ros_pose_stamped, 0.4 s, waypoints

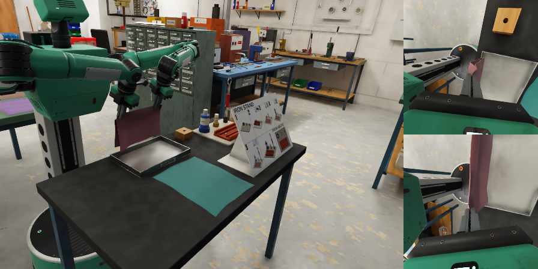R 373 58 1024, -38 -1 -93, 89 26 -37, 2. L 371 255 1026, -37 0 -93, 93 -1 -37, 2. Base. Camera 1272 -530 1404, -57 72 -40, 77 64 6
right_pose: {position: {x: 0.3734, y: 0.0576, z: 1.0241}, orientation: {x: -0.597, y: -0.779, z: 0.121, w: 0.148}}
right_gripper: {position: 0.0023}
left_pose: {position: {x: 0.3714, y: 0.2551, z: 1.0264}, orientation: {x: -0.696, y: -0.692, z: 0.136, w: 0.132}}
left_gripper: {position: 0.0022}
base: {forward: 0.0000, left: 0.0000, turn_left: 0.000}

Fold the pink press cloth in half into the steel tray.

right_pose: {position: {x: 0.3738, y: 0.0575, z: 1.0241}, orientation: {x: -0.596, y: -0.779, z: 0.121, w: 0.148}}
right_gripper: {position: 0.0010}
left_pose: {position: {x: 0.3717, y: 0.2551, z: 1.0263}, orientation: {x: -0.697, y: -0.693, z: 0.133, w: 0.131}}
left_gripper: {position: 0.0000}
base: {forward: -0.0001, left: -0.0002, turn_left: 0.000}
